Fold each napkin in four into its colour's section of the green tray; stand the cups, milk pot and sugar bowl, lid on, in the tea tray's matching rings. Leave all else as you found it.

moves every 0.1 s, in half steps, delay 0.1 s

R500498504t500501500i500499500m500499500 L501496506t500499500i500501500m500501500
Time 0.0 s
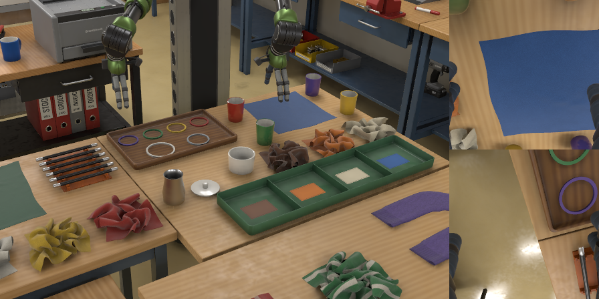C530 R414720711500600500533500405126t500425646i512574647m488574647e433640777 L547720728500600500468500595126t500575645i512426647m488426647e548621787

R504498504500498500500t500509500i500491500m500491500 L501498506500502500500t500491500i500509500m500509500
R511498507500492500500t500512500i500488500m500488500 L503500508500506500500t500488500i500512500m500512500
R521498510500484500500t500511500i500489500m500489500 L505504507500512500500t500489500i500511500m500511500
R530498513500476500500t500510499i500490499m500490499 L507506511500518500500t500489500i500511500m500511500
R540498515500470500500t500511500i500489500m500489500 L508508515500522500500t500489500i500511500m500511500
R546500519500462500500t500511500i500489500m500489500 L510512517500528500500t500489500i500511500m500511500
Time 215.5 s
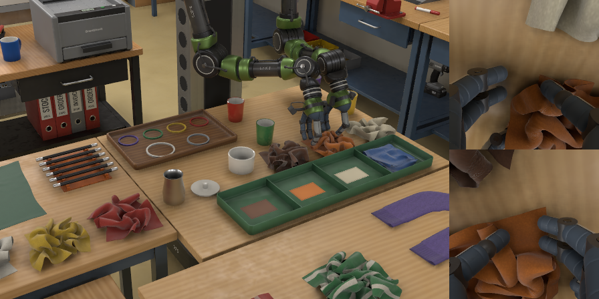C530 R575749691501600500470500596028t500477645i512522647m488522647e490699742 L596748708488599500562507422033t500526645i512475647m488475646e563703803

Lt500501500
hold
R500502500 L498502502
R500504500 L498504500
R500506500 L498506500
R498508500 Lt500501501
R498508500t500500501 L496506502t500502501
hold
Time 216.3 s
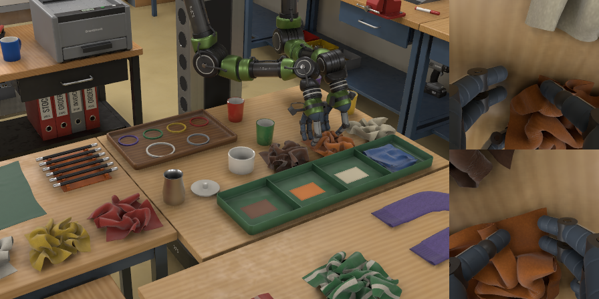C530 R575749691501600500470501596027t500477645i512522647m488522647e490699742 L596749708488599499562507422033t500525645i512475647m488475646e563703803

Rt500499501 L496508502
R500508500 Lt500502501
hold
Rt500498501
Lt500503501
hold
Rt500497501 Lt500503502
Rt500496502
Rt500498501i500499500m500498499
Rt500503501i500495500m500495500
R498506502t500504500 Lt500504501
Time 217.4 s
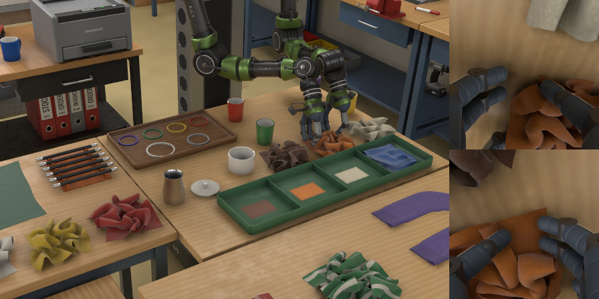C530 R575749691501600499470501596026t500478645i512522647m488522647e491699742 L595749708489599499562506422033t500525646i512475647m488475646e563703803

Ri500495500m500496500
Rt500504500i500495500m500495500 L496506502
Rt500504500i500495500m500495500
R496506502i500495500m500495500
Rt500503501i500495500m500495500 Lt500504501
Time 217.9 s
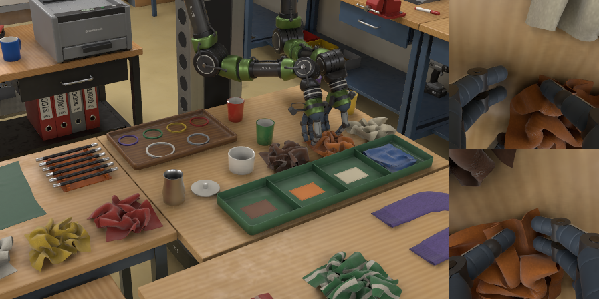C530 R576749691501600499470501595015t500483645i512515647m488515647e491699742 L595749708489599499562506422033t500526646i512475647m488475646e563703803

Rt500503501i500495500m500495500
Rt500503501i500495500m500495500 L498508500t500504501
Rt500504500i500495500m500495500
R496508502t500505500i500495500m500495500 Lt500504501
Ri500495500m500495500
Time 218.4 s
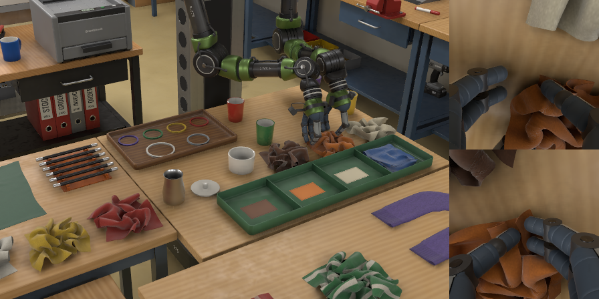C530 R576749691501600499470501595003t500488645i512508647m488509647e491699742 L595749708489599499562506422033t500526645i512475647m488475646e563703803

Rt500504501i500495500m500495500
Rt500499501i500494500m500494500 L496506502t500505501
Rt500502500i500497499m500497499
Rt500507497i500493497m500494497
Rt500510496i500492496m500492496 L498506500
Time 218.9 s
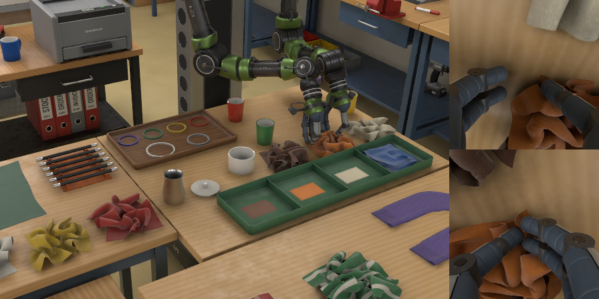C530 R576749691501600499470501595000t500490646i512505648m488505648e491699742 L595749708489599499562506422034t500526645i512475647m488475646e563703803

hold
hold
hold
Rt500512495i500490496m500491496
R496506502t500517492i500486493m500487493
Rt500518491i500485493m500486493
R496504502
L498504502t500503502
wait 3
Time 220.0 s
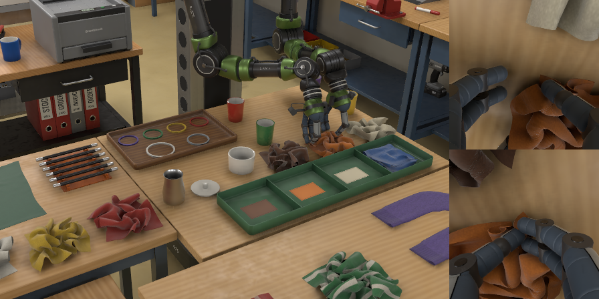C530 R575749691501600500470500595000t500492645i512502646m488504647e490699742 L595748708488599499562506422034t500526646i512475647m488475646e563703803

R493502507 L497506508
R487500512502498500500 L496506517502502502500t500503500
R480496520502494502500 L495506529t500503500
R471492528500492502500 L495506543504502502500
R464488536500490502500 L492506555
R458486539500490502500 L491506563504500504500t500499500
